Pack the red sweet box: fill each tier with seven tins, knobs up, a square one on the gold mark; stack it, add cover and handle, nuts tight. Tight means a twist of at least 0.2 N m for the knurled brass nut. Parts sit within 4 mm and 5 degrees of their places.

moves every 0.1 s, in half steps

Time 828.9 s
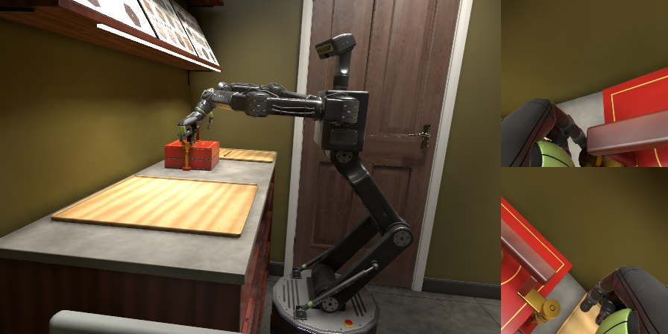C512 R438545663500600500400500491022t515521624i516573625m506543574r490540566l479539559e533498698 L430556595500600499594500533010t516470624i515435625m506457567r490460559l479461554e506510544

L502498500500530502500
L504498497500532502500m500499498r499499499l500499499
L503498495500532500500
Re497500496 L503498495502532500500e502500477
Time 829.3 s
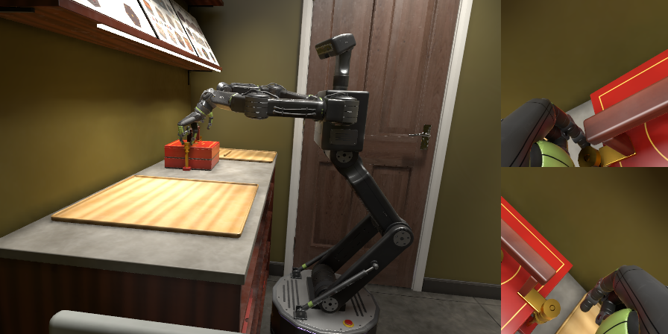C512 R438545663500600500400500491022t515521624i516573625m506543574r490540566l479539559e533498698 L430556596499600498600501508010t516470624i515434625m506456564r490459557l479459552e506511538

Re495508497 L504496497502534500500
L502496498500534500500
L502498498500532500500i501508498r500499499
L502496498500532500500
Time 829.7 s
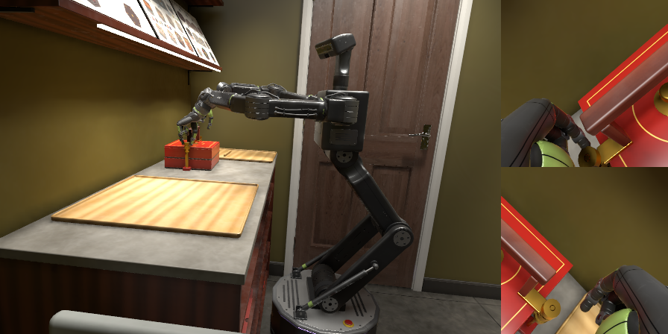C512 R438545663500600500400500491022t515521624i516573625m506543574r490540566l479539559e533499698 L430556596499600499599500483011t516470624i515434625m506456564r490458557l478459552e506512533

L502496498502530500500
L502498498502528500500t498492498
L504496497500526500500
L504496499500524500500
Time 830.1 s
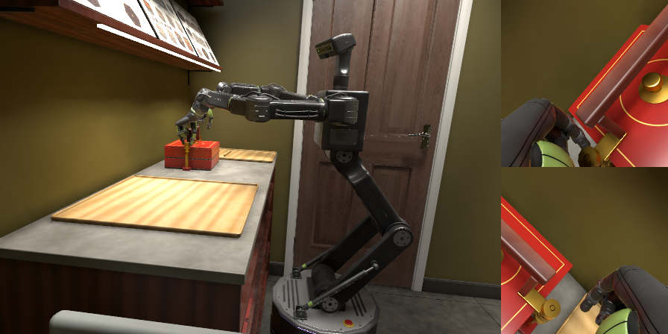C512 R438545663500600500400500491022t515521624i516573625m506543574r490540566l479539559e533499698 L430556596499600499593500462010t516470624i515434625m506456564r490458556l478459552e506513530

L502498500500520502500
L502496498500516502500
L504496497502510500500t500491498i501508498
Lt500492498i501507498
